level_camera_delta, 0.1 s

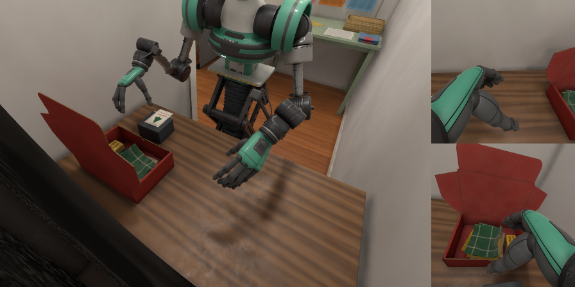R -272 462 653, 18 90 -41, -77 -13 -63, 90, tips 15 -6 125, 21 99 126, 3 99 125, -12 100 121, -28 100 105. L 41 463 386, -63 77 14, 32 9 94, 90, tips 15 6 124, 21 -99 125, 4 -99 126, -12 -99 122, -28 -99 105. Base. Camera 694, 3 70 71, 100 -4 0

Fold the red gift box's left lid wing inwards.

R466505499491513489499t500499500i500499500m500500500r500500500l500501500 L471511488505503513501t500500500i500500500m500500500r500500500l500500501 B500500500
